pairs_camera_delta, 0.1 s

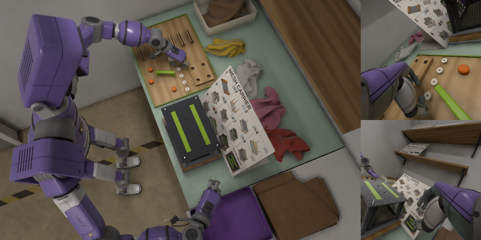R 110 264 1155, 14 -21 97, 52 -81 -26, 34, tips 15 23 124, 24 71 125, 6 71 125, -10 40 66. L -9 -285 1571, 5 35 93, -97 -20 13, 15, tips 17 -25 106, 17 -68 107, 6 -43 75, -10 -40 66. Base. Camera 1414, -5 -35 -94

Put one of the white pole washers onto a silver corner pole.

R: position x=+0 y=+0 z=+0 grip=+1 thumb thumb_x=+0 thumb_y=-1 thumb_z=+0 index index_x=+0 index_y=+0 index_z=+0 middle middle_x=+0 middle_y=+0 middle_z=+0 ring ring_x=+0 ring_y=+0 ring_z=+0 | L: position x=+0 y=+0 z=+1 rotation rx=+0.1 ry=+0.1 rz=+0.2 grip=+1 thumb thumb_x=+0 thumb_y=+1 thumb_z=+0 index index_x=+0 index_y=-1 index_z=+0 middle middle_x=+0 middle_y=-1 middle_z=+0 ring ring_x=+0 ring_y=+0 ring_z=+0 | base forward=+0 left=+0 turn_left=+0.0
